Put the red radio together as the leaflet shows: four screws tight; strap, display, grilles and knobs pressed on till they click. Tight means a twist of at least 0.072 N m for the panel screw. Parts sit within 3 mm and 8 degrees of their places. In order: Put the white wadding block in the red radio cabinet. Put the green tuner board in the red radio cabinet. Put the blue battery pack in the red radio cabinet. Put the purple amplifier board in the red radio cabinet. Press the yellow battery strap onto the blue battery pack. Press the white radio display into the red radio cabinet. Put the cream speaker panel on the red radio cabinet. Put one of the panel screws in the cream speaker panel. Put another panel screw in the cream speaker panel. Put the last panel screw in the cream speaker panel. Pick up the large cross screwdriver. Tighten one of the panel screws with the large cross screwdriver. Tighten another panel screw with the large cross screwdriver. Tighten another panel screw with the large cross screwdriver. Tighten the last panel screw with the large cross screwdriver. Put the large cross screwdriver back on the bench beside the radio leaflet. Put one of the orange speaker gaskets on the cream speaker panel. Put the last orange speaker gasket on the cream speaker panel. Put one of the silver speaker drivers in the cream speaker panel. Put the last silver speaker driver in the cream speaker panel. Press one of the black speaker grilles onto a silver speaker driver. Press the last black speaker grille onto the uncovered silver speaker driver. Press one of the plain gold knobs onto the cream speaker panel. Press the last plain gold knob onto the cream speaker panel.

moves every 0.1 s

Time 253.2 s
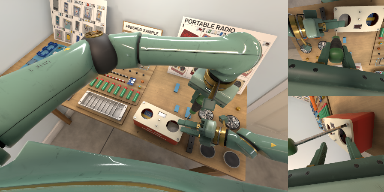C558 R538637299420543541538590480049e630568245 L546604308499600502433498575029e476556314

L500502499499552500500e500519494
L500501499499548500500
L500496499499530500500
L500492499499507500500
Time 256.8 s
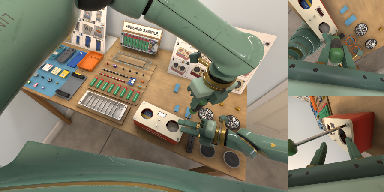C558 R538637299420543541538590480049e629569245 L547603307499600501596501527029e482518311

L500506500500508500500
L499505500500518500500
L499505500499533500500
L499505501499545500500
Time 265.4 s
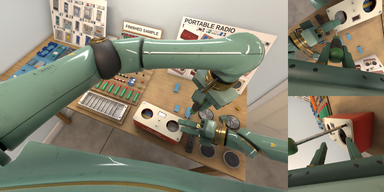C558 R538637299420543541538590480049e629568245 L547604308497600501464498593029e478558312

L501498499499531498500
L501493499499508498500
L501493500499480498500
L499497500500458499500
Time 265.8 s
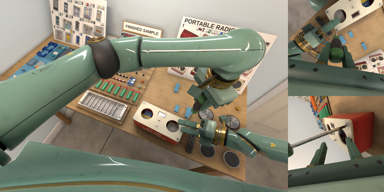C558 R538637299419543541538590480049e629569245 L547602307499600500459499591029e477558313

L499500500500449500500
L499500500500448500500
L500500500500447500500
L500499500500447500500e499486503
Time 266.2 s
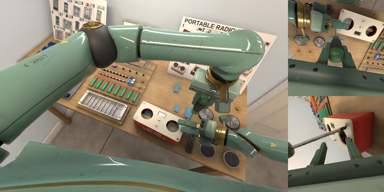C558 R538637299419543541538590480049e629569245 L547602307499600500406499534029e476551315

L499499500500448500500
L499500500501448500500
L499500500501448500500
L499500500500448500500
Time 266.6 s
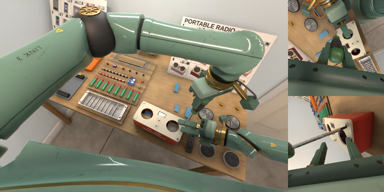C558 R538637299419543541538590480049e629569245 L547602307499600501410500457029e476545316

L499500500500448499500
L500499500500447500500
L499499500500447500500
L499500500500447500500
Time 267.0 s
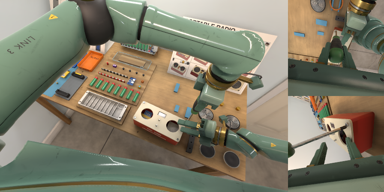C558 R538637299419543541538590480049e629569245 L547602307499600501469500405029e477537316

L499500500500448499500
L499500500500448499500
L499499500500448500500
L500499501500448500500
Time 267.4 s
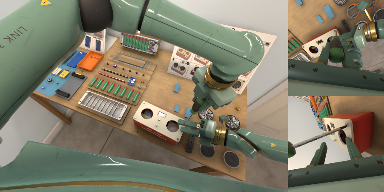C558 R538637299419543541538590480049e629569245 L547602307499600500547501412029e478529315

L500500500501447500500
L499500500501447500500
L499499500500448500500
L499499500500448499500e503486495
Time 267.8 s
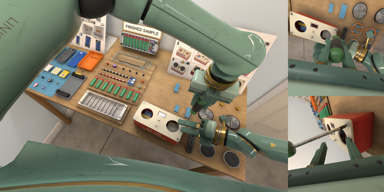C558 R538637299419543541538590480049e629569245 L547602307499600500596501473029e480522312

L499500501501448499500e502492497
L499500500501452500500
L499499500500470500500
L500499500
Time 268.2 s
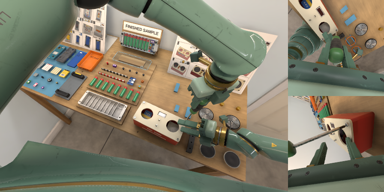C558 R538637299419543541538590480049e629568245 L546601307499600501596501529029e482517311

L500500500500499500500
hold
hold
L499501501
L499503501
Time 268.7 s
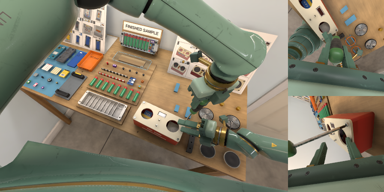C558 R538637299419543541538590480049e630568245 L546602307499600501596501529029e482517310

L499506501
L499508500500503500500
L499507500500522501500
L499507500499543501500
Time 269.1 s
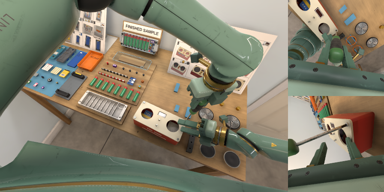C558 R538637299420543541538590480049e630568246 L547603307499600501599500516029e482519312

L498507501499552501500
L498506501499553500500
L498506501499553500500
L499506502499553501500
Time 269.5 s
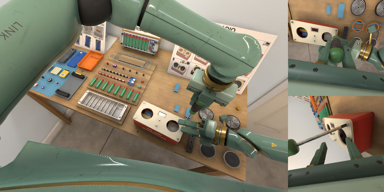C558 R538637299420543541538590480049e630568245 L546603307499600501581501441029e478527315

L500506502499554501500
L500506502499554500500
L500506502499553500500
L500506502499553500500
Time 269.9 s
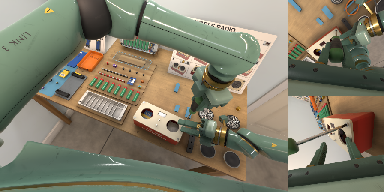C558 R538637299420543541538590480049e630568245 L546603308499600501513501401029e477535316

L500506501499553500500
L501506501499554500500
L501505501499554500500
L501505501499553499500
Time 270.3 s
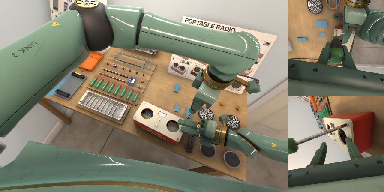C558 R538637299420543541538590480049e630568245 L546603308498600501437499422029e476542317

L501505501499553499500
L502505501499553499500
L502505500499553500500
L502505500500553499500
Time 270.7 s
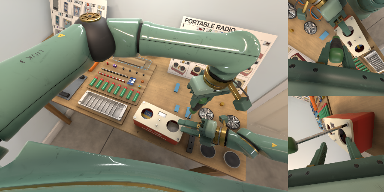C558 R538637299420543541538590480049e630568245 L546603308498600501400498491029e476548316

L502505500499553499500e499522495
L502505500499553499500e499523494
L502505499499554499500
L502505499499553499500
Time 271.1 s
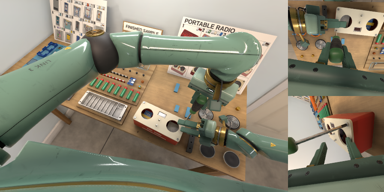C558 R538637299420543541538590480049e629569246 L547604308498600501424498565029e477556314

L501504499499553499500
L501503499499550499500
L501499500499531498500
L500494500499508498500
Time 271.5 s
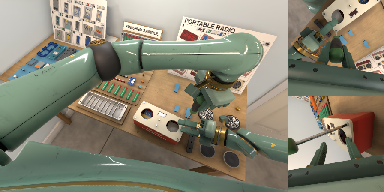C558 R538637299420543541538590480049e629569245 L547604308498600501480499598029e477560312

L501493500500480498500
L500497500501458499500e499490504
L499499500500450500500
L499500500500449500500
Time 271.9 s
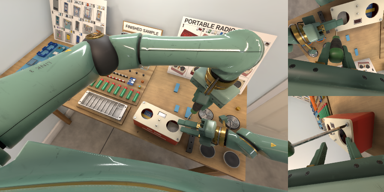C558 R538637299419543541538590480049e629569245 L547602308499600501435499576029e476556314

L499500500500448500500
L500500500500447500500
L500499500500447499500
L499499500500448499500
